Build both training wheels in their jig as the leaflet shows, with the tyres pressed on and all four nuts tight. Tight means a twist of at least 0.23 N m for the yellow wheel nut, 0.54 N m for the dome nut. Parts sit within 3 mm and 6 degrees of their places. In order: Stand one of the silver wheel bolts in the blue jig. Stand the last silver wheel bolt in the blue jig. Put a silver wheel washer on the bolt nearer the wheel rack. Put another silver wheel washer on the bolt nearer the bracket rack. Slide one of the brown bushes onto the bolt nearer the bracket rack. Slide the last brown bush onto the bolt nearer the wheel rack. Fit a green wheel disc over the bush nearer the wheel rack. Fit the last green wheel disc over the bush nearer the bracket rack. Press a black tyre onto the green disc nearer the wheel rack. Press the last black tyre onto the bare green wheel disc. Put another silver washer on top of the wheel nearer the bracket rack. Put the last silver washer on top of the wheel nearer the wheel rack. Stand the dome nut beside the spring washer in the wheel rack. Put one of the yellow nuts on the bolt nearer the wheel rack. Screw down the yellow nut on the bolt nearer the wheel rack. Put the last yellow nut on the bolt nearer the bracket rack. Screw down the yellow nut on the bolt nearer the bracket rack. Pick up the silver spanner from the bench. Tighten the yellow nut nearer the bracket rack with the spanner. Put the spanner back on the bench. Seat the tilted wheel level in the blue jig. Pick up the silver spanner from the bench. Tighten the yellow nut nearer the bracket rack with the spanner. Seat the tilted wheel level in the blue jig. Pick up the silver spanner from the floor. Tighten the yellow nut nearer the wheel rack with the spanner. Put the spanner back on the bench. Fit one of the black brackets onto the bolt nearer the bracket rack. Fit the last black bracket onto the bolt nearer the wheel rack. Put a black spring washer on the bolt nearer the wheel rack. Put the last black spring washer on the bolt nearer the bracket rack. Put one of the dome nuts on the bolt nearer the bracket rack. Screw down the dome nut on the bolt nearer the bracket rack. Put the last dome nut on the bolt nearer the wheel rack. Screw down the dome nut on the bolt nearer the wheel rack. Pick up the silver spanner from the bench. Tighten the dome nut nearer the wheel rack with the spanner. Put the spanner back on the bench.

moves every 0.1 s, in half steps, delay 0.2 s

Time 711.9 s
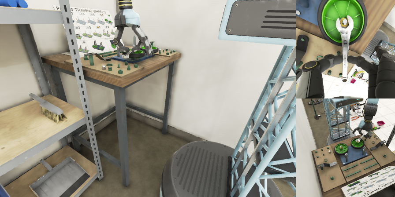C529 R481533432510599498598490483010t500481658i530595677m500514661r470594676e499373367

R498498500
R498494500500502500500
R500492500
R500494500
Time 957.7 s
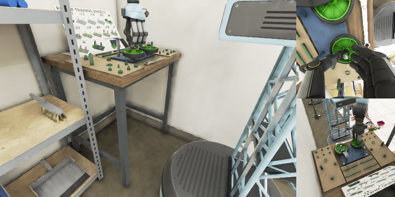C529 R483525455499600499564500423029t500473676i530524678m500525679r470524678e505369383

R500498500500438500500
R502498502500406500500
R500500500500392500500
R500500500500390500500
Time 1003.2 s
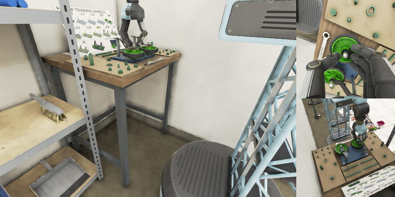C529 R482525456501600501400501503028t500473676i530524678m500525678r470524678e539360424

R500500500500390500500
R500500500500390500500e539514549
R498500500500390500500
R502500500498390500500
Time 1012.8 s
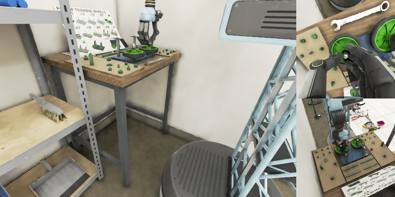C529 R504526489500600500418500443015t500481676i530507678m500519678r470509678e559366444

R500502500m500496499r500499499
R500502500500508500500m500495498
R500500500500542500500
R500500498500578500500i500499499e473494480
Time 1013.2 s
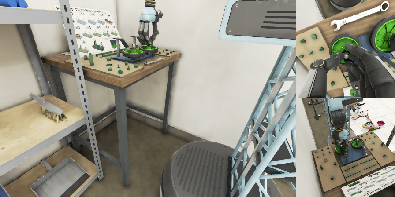C529 R504527489500600500417500444012t500483675i530505677m500519678r470508677e559366444

R500500498500596500500
R500500500500590498500
R500502500500556498500
hold
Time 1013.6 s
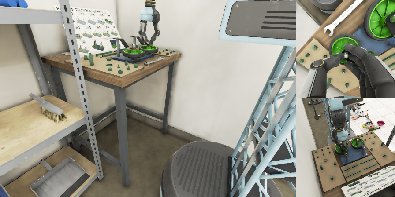C529 R504526489500600500400500493012t500484675i530504677m500519678r470508677e553364440

Rm500495499
R500500500500500500500
hold
Rt500502499m500498499
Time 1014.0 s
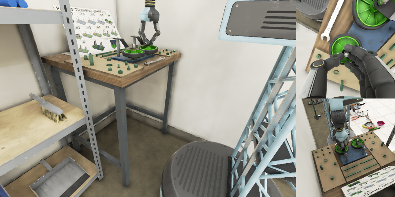C529 R504526489500600500400500509011t500484675i530504676m500518678r470508677e551364439

R500500500t500499500m500500499
R500498500i500501500m500501500r500501500
R500496500t500499500m500501500
R500494500t500499500i500502500m500501500r500502500
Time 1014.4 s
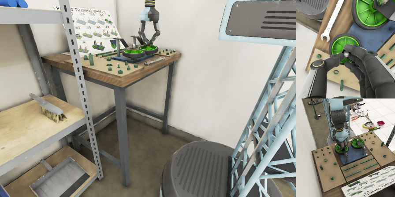C529 R504526489500600500400500510013t500483675i530504676m500519678r470508677e551364439

R502494500t500498500i500503500m500502500r500503500
Rt500494500i500507500m500505500r500507500
R502496500t500491500i500514501m500509500r500513501
Rt500488500i500516501m500511500r500516501
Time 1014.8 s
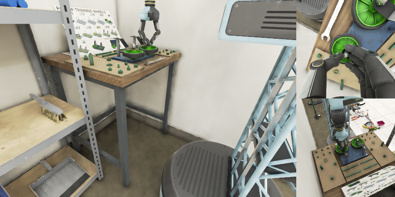C529 R504525489500600500400500510017t500481675i530507676m500521678r470511677e552364438

Ri500517501m500509500r500513501
Ri500512501r500508501
Rm500501500
Rm500499500r500502500
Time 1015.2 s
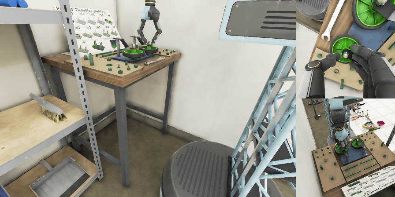C529 R504525489500600500400500510038t500470675i530525678m500532678r470526678e552363438

Rm500497500
Rm500497500
R498500500
hold
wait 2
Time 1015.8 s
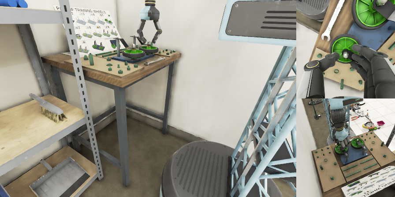C529 R504525489500600500400500510037t500469675i530528678m500529678r470528678e552363438

R502476498500514500500
R504458493500528500500t500498500i500503500m500502500r500503500
R510462469500536500500t500496500i500505500m500504500r500504500
R517486444500538500500t500498500i500503500m500502500r500502500
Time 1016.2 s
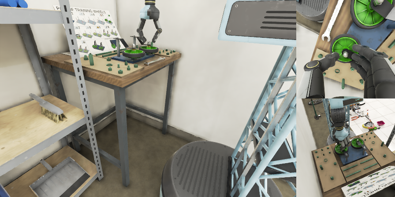C529 R504521489500600500402500519037t500469675i530528678m500529678r470529678e552361435

R522498433500538500500t500495500i500505500m500504500r500504500
R524498431500540500500t500498500i500502500m500502500r500502500
R524496433500540500500t500495500i500505500m500505500r500505500
R522498433500538500500t500498500i500501500m500502500r500502500
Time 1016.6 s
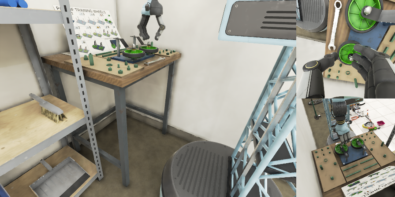C529 R509519477500600501411500545045t500465675i530534678m500533678r470533678e552355426

R522498433498538500500t500495500i500504500m500504500r500505500
R521498435498536500500t500493500i500507500m500507500r500507500
R514496460498524500500t500490500i500510500m500510500r500510500
R506498483
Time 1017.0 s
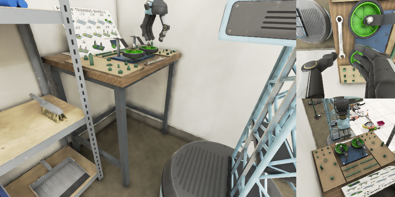C529 R513518464500600500426500567054t500461675i530537678m500538678r470538678e552351416

hold
hold
hold
Rt500497501i500505501m500503501r500505501
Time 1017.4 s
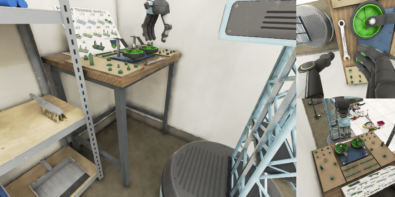C529 R514518461500600500429500570069t500453675i530545678m500545678r470545678e552350415

Rt500490503i500519501m500513503r500519501
Rt500469504i500554495m500529503r500554495
Rt500459501i500563486m500533501r500563486
Rt500464498i500551484m500532498r500551484
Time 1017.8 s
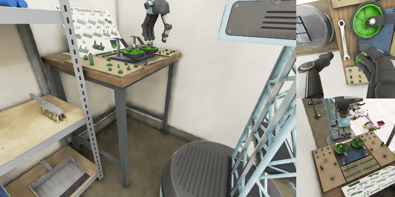C529 R514518461500600500428500570091t500443678i530565680m500558681r470565680e552350415

Rt500481497i500527486m500520497r500527486
Rt500490496i500514490r500513491
Ri500510492r500510492
Rt500497498m500501499
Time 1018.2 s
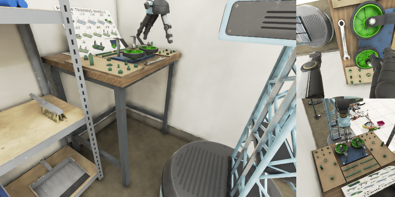C529 R514518461500600500428500570152t500410677i530617663m500590679r470617663e552350415

R500500500500524500500t500502499m500497499r500505496
R500500500500566500500t500507500m500493500
R500500500500598498500t500510500m500491500
R500500500500610498500t500510500m500490500
